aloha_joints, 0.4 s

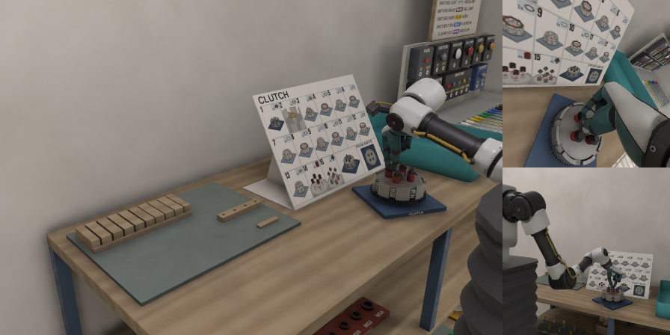R joints 18 13 87 -11 -76 40, 524 -382 96, 2 0 -100, 76 -65 2, 0, tips 9 35 124, 16 54 125, 7 45 63, -10 43 56, -22 42 52. Torso joints 439. Base. Camera -14 593 512, 68 -63 -37, -68 -73 -1
[0.317, 0.228, 1.522, -0.193, -1.319, 0.699, 0.00, 0.009, 0.035, 0.124, 0.016, 0.054, 0.125, 0.007, 0.045, 0.063, -0.010, 0.043, 0.056, -0.022, 0.042, 0.052, 0.439, 0.000, 0.000, 0.000]

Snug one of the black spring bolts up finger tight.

[0.393, 0.148, 1.381, -0.422, -1.444, 1.040, 0.00, 0.021, 0.058, 0.115, 0.020, 0.035, 0.117, 0.007, 0.045, 0.062, -0.011, 0.043, 0.056, -0.022, 0.042, 0.051, 0.438, 0.000, 0.000, -0.001]
